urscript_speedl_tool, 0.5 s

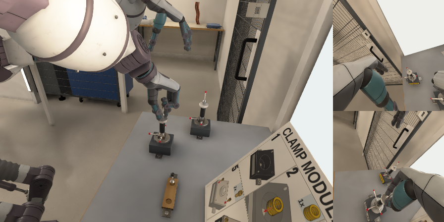R -1 343 553, 0 100 0, 85 0 53, 0, tips 18 44 153, 26 71 155, 9 55 87. L 16 162 734, 0 100 0, -97 0 -24, 119, tips 21 14 152, 30 -130 154, 6 -130 154. Base. Camera 496, 2 52 86, 100 -3 0

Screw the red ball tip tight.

speedl(in_tool([0.000, 0.000, 0.000, 0.00, 0.00, 0.00]), a=5) # right
rq_move(239) # right
set_thumb([-0.008, -0.026, 0.003]) # right
set_index([-0.002, 0.026, 0.003]) # right
set_middle([0.000, 0.000, 0.000]) # right
speedl(in_tool([0.000, 0.000, 0.000, 0.00, 0.00, 0.00]), a=5) # left
rq_move(0) # left
set_thumb([0.000, 0.000, 0.000]) # left
set_index([0.000, 0.000, 0.000]) # left
set_middle([0.000, 0.000, 0.000]) # left
set_base([0.000, 0.000, 0.000])
